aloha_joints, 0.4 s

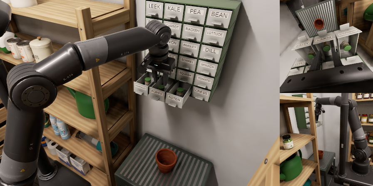R joints -63 17 1 70 6 80 -26, 291 558 615, 0 25 -97, -100 0 1, 34. Camera 564 -59 1045, -42 69 -59, 86 52 0
[-1.107, 0.293, 0.021, 1.226, 0.109, 1.395, -0.448, 0.31]

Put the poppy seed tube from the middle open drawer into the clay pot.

[-1.146, 0.314, -0.024, 1.268, 0.127, 1.336, -0.462, 0.31]
